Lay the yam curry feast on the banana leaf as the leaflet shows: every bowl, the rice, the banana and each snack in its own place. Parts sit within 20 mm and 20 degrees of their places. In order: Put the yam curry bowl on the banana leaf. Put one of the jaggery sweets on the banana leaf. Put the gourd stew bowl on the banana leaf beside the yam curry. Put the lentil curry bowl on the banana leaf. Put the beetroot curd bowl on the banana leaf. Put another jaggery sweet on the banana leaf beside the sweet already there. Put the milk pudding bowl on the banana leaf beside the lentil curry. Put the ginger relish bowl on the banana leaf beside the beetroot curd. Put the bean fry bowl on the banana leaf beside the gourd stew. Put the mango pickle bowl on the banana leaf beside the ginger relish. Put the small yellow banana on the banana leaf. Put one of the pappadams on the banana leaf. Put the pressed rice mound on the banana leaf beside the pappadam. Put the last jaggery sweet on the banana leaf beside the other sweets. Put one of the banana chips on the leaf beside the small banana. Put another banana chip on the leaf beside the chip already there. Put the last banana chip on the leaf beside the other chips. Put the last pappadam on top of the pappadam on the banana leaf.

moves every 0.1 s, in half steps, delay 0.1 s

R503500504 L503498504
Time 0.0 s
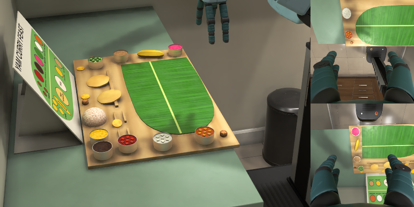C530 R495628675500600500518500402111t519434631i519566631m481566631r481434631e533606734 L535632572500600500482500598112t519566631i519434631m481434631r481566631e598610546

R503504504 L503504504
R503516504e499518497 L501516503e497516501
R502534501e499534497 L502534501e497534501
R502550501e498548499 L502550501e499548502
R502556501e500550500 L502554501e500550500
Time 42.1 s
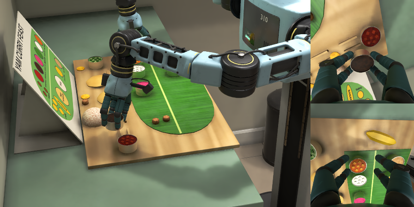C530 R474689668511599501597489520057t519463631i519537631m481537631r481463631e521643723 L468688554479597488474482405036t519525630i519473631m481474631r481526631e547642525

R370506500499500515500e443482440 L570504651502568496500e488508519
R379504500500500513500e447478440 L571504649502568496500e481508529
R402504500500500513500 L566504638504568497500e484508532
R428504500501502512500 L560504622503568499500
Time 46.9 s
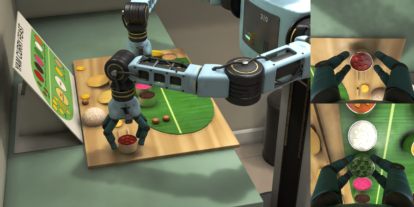C530 R482698631500600500598500520035t519474630i519526630m481525630r481475630e505643705 L475699540500600499402500480057t519537631i519463631m481464631r481537631e550646521

R503504499t500499500i500501500m500501500r500499500 Lt500488500i500512500m500512500r500488500
R502486501t500497500i500503500m500503500r500497500 L503490499t500488500i500512500m500512500r500488500
R504468502t500495500i500505500m500505500r500495500 L505476503t500498499i500503499m500504499r500497499
R504450506t500492500i500508500m500508500r500492500 L512460521t500496499i500507499m500508498r500493498
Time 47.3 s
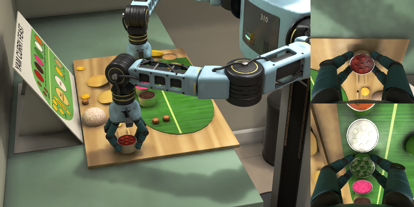C530 R482699631500600500598500520040t519472631i519528631m481528631r481472631e505643705 L475700540500600499402500480036t519525632i519473631m481473632r481527632e550645521

R506444514500502500500t500498500i500502500m500502500r500498500 L519450547t500493497i500512496m500514495r500488496
R508454533500516500500t500501500i500499500 L533458586m500514496r500487496
R510472552500532500500m500498500r500502500 L545470616
R511490563500552500500 L552484638
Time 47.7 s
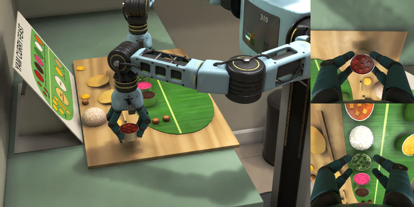C530 R483690635500600500599500515046t519469631i519531631m481531631r481469631e508641709 L479693549499600499402499480034t519525630i519475630m481474631r481526631e550643521

R511498568500564500500 L552488642r500487497
R511502568501572498500 L551490635e474494539
R511502568501576498500 L547492622
R512502566501576498500 L538496595
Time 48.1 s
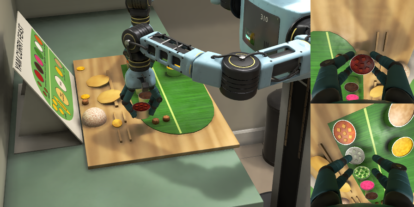C530 R484690647500600499597500477044t519470631i519530631m481531631r481469631e516641718 L487691573499600499402499480033t519525630i519475630m481474631r481526631e546642526

R514500567500576500500 L528500570
R514500567502576501500 L517502538
R514500567503576499500 L510502516
R512502566501576498500
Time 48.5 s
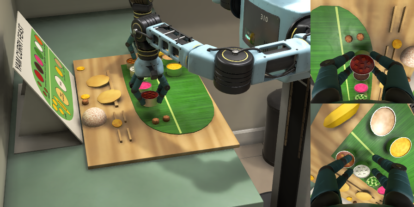C530 R486690657499600499580500441044t519470631i519530631m481531631r481470631e523641724 L491691584500600499402499480033t519525630i519475630m481474631r481526631e545642530

R512502566501576498500
R512502566500576500500
R514500567500576500500
R514500567500576500500
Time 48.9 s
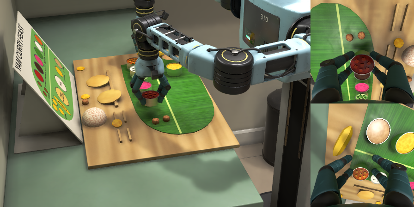C530 R488691670500600499540499408044t519470631i519530631m481531631r481470631e536641732 L491691585500600500402500480033t519525630i519475630m481474631r481526631e545643530

R514500567501574498500 L503498499
R511502563503566499500e549506518 Le497500501
R511502555503552499500e540506513
R507500535502532501500e527506509
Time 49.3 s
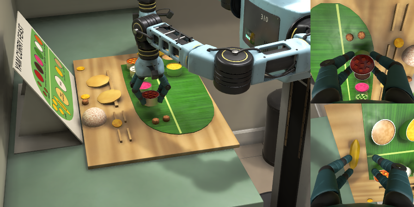C530 R489691682500600499499499400044t519470631i519530631m481531631r481470631e545642735 L491691585500600500402500480033t519525630i519475630m481474631r481526631e545643530

R505498516500516500500e511500505
Re501500503
hold
hold
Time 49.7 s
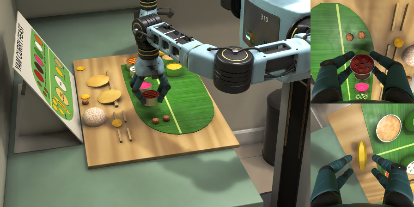C530 R490691685500600499488499401044t519470631i519530631m481531631r481470631e547642736 L491691585500600500402500480033t519525630i519475630m481474631r481526631e545642530

hold
R502516501 L504512500
R504532502 L504526500
R504546502 L504538500
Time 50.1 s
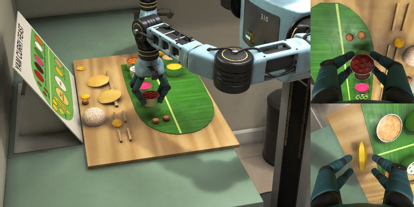C530 R490693685500600499488499401044t519470631i519530631m481531631r481470631e547642736 L491692585500600500402500480033t519525630i519475630m481474631r481526631e545642530

R503546499 L503540499
R503536499 L503532499
R504524497t500505500i500494500m500495500r500505500 L503522499t500495499i500507498m500510497r500490497
R503512499t500511500i500488500m500489500r500511500 L504512497t500498499i500503499m500503499r500497499
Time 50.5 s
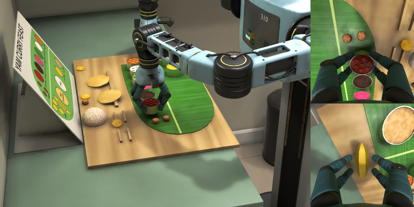C530 R490701685500600500488500401042t519471631i519529631m481530631r481470631e548642736 L491699585500600500402500480033t519525630i519475630m481474631r481526631e545646530

R503506499t500511500m500489500r500511500 Lt500501500i500499500m500499500r500501500
R503502499t500511500i500488500m500489500r500511500 L503486499t500503500i500497500m500497500r500503500
R503498499t500502500i500498500m500495500r500505500 L504468497t500505500i500495500m500495500r500505500
R503488499t500502499i500494498m500496499r500503499 L509444482t500509500i500491500m500492500r500508500
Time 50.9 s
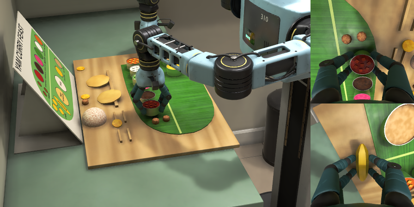C530 R490702685500600500488500401025t519479631i519521632m481521631r481479631e548642736 L492698585500600500402500480039t519528630i519472630m481471631r481529631e545646530

R503474499t500505498i500489496m500491497r500508497 L519432462m500493500r500508500
R504446496t500508497i500486495m500488496r500511496 L534438427t500513501i500487501m500488500r500512500
R508426484i500488496m500489496 L548456399
R520432445500496500500m500490496 L556472378m500493500r500506500
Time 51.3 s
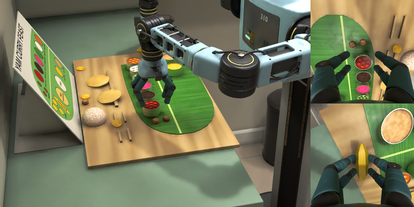C530 R490694685500600499488499401024t519480631i519520631m481520631r481480631e548642736 L496688575499600500402499480064t519540631i519460631m481460631r481540631e550642521

R535456403500494500500 L559478373
R546482371500490500500i500488496 L558478370e583492418
R550498359500490500500 L557478372e587490425
R552504356500488500500 L559478373e592492432
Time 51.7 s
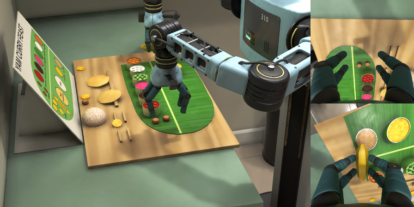C530 R496689666499600500492500400024t519480631i519520631m481520630r481480631e536641732 L505684553499600500402499480069t519543631i519457631m481457631r481542631e564641505

R552506356500486500500 L559478373t499500500e595496440
R554506355498486499500 L560480371e595496449
R554506355498486499500e384490388 L559480373e595496458
R554506355498488499500 L557480376e588498466
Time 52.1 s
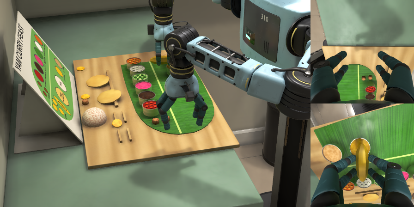C530 R505690641500600500500500400024t519480631i519520631m481520630r481480631e515641717 L515680531499600500402499480069t518543631i519457631m481457631r481542631e581641495

R552510356498488499500 L553480385e581494476
R552512356498488499500 L544484408e562496484
R552516356498486499500 L531488433
R552516356497486501500 L519492462
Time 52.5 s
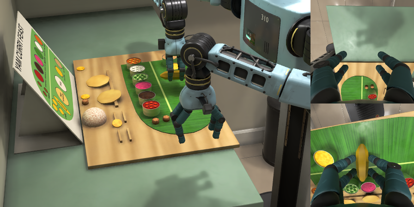C530 R513692616500600501507501400024t519480631i519520631m481520630r481480631e499640691 L522677514499600500402499480069t518543631i519457631m481457631r481542631e594640492

R552518359496486500500
R550518368496486500500
R546516380496488500500
R536514406497488501500
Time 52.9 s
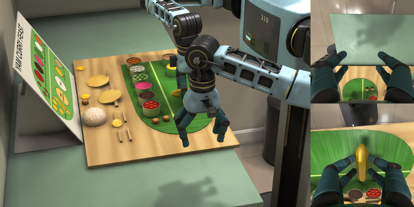C530 R521695593500600501515501401024t519480631i519520631m481520630r481480631e496641665 L523677512500600500402499480069t518543631i519457631m481457631r481542631e595640491

R526512430
R514508462497494501500
R508504484
hold
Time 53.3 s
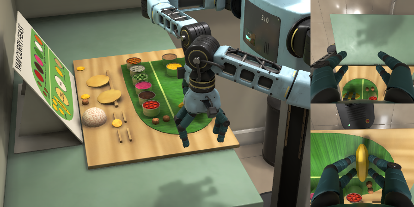C530 R525697584500600501519501402024t519480631i519520631m481520630r481480631e497642655 L523677512500600500402500480069t518543631i519457631m481457631r481542631e595640491

hold
R501500503498500499500
hold
hold
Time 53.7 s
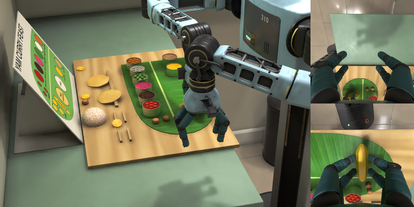C530 R525697584500600500519500402024t519480631i519520631m481520630r481480631e497643655 L523677512500600500402500480069t518543631i519457631m481457631r481542631e595640491

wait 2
L502498505
R500498504
hold
L500498504
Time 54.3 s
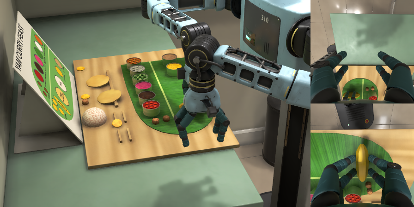C530 R525697584500600500519500402024t519480631i519520631m481520630r481480631e497643655 L523677512500600500402500480069t518543631i519457631m481457631r481542631e595640491

hold
hold
hold
R501510503e500498500
R503518504
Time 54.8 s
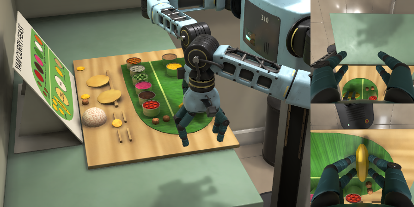C530 R525697584500600500519500402024t519480631i519520631m481520630r481480631e497642655 L523677512500600500402500480069t518543631i519457631m481457631r481542631e595640491

R501520503
R501516503t500505498i500491497m500493498r500508497
R501508503t500502499i500497499m500498499r500503499
Rt500499500i500501500m500501500r500499500
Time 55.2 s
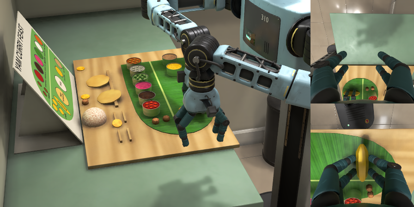C530 R525700584500600500519500402024t519479630i519520631m481521630r481480631e497643655 L523677512500600500402500480069t518543631i519457631m481457631r481542631e595640491

R503486504t500497500i500503500m500503500r500497500
R500468504t500495500i500505500m500505500r500495500
R492440507t500494500i500507500m500506500r500493500
R476424513t500494500i500507500m500506500r500493500
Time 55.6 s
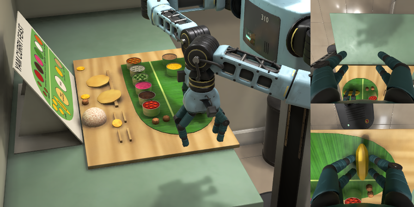C530 R524698584500600500519500402032t519476630i519524631m481524630r481476631e497641656 L523677512500600500402500480069t518543631i519457631m481457631r481542631e595640491

R439438528502500496500t500484501i500516500m500516501r500484500
R402466545502500492500t500474501i500526500m500526501r500474500
R376492557504500487500
R364502562504500484500
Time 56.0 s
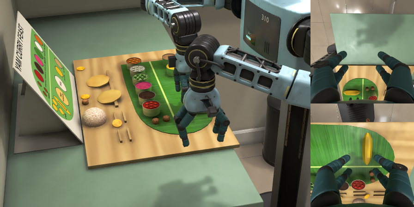C530 R513688589503600500520500402071t519455632i519543632m481543632r481457632e496640666 L523677512499600500402499480069t518543631i519457631m481457631r481542631e595640491

R364506562504500482500m500507499e499508551
R362506561504500484500e501504538
R365504560504500484500
R365506560504500484500
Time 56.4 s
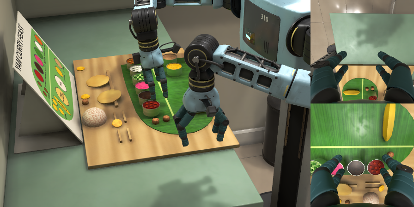C530 R490689599514599502520499402089t519447631i519553631m481553631r481447631e496641674 L523677512500600499402499480069t518543631i519457631m481457631r481542631e595640491

R373504557504500482500
R384506554505500485500
R407504543504500487500
R433502531504500491500
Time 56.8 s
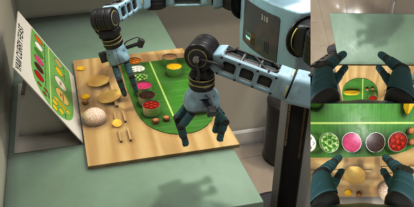C530 R468690609525597504520499402090t519447631i519553631m481553631r481447631e495642670 L523677512500600499402499480069t518543631i519457631m481457631r481542631e595640491

R462502519503500495500
hold
hold
hold
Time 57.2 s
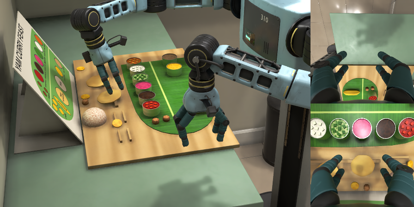C530 R461690612529595505520499402090t519447631i519553631m481553631r481447631e495642667 L523677512500600499402499480069t518543631i519457631m481457631r481542631e595640491

hold
R503518499
R504536497500500500500
R505550498
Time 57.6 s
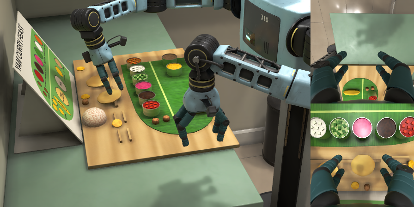C530 R461692611529596506520500402090t519447631i519553631m481553631r481447631e495643667 L523677512500600500402500480069t518543631i519457631m481457631r481542631e595640491

R504550500
R504540502
R501526503t500505500i500494500m500494500r500507500
R501514503t500511500i500488500m500488500r500513500
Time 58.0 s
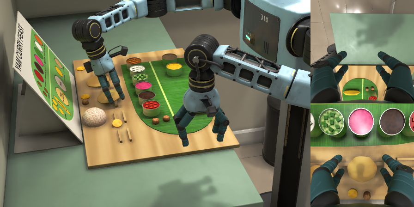C530 R462700611529595506520500402090t519447631i519553631m481553631r481447631e496646667 L523677512500600500402500480069t518543631i519457631m481457631r481542631e595640491

R502508501t500511500m500488500
Rt500511500i500489500m500488500r500512500
Rt500499500i500499500m500498500r500503500
Rt500498500i500499500m500495500r500506500
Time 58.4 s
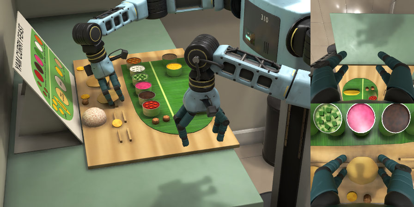C530 R461701611529596506520500402065t519460632i519541631m481546631r481455631e496647666 L523677512500600499402499480069t518543631i519457631m481457631r481542631e595640491

R503498504
R503488504e499490497
R503474504e497480496
R506446501
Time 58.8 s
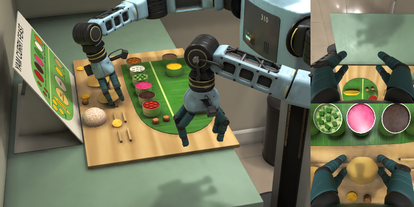C530 R462700611529596505520500402068t519457632i519541631m481546631r481455631e496645667 L523677512500600500402500480069t518543631i519457631m481457631r481542631e595640491

R515428501500498500500
R553434497499490502500
R594458495498480504500
R626484493499466506500
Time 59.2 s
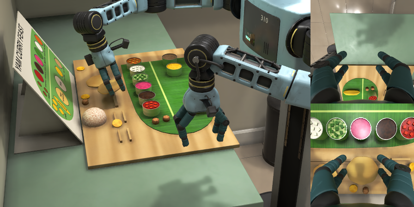C530 R466690610528596506523500403068t519457632i519541631m481546631r481455631e495641671 L523677512500600500402500480069t518543631i519457631m481457631r481542631e595640491

R638498493498458508500
R641504490496452507500e503500526
R641508490495450506500
R641508490495448506500
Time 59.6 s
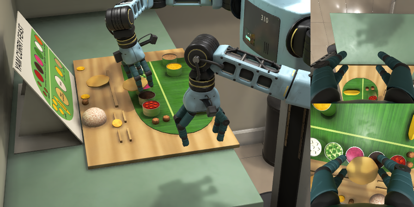C530 R489689609520597511546500411068t519457632i519541631m481546631r481455631e496641678 L523677512500600500402500480069t518543631i519457631m481457631r481542631e595640491

R641508490495448506500
R637510490492450507500
R627510492491450504500
R603510495492456503500
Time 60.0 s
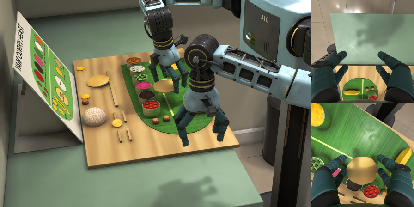C530 R512691607510599512570501429068t519457632i519541631m481546631r481455631e496642675 L523677512500600500402500480069t518543631i519457631m481457631r481542631e595640491

R578508496495464502500
R546506498496478500500
hold
hold
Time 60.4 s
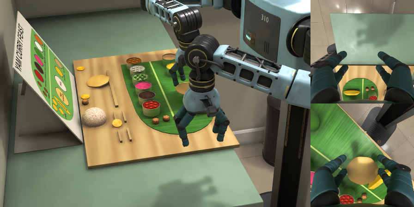C530 R525692606506599510583500444068t519457632i519541631m481546631r481455631e495643672 L523677512500600500402500480069t518543631i519457631m481457631r481542631e595640491

R501500503500500500500
R501500503
hold
hold
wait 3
